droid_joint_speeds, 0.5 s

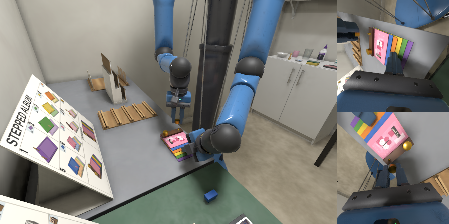R joints -43 -5 105 0 -101 -166, 318 5 70, 0 -1 -100, 49 -87 1, 22. L joints 2 11 66 37 -101 -32, 410 96 22, -34 -61 -72, 36 62 -70, 0. Torso joints 732. Base. Camera 858 277 458, -75 -44 -50, -52 86 2

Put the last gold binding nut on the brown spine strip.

[-0.02, 0.00, 0.00, 0.01, 0.02, -0.04, 0.91, 0.00, 0.00, 0.00, 0.00, 0.00, 0.00, 1.00, 0.000, 0.000, 0.000, 0.000]
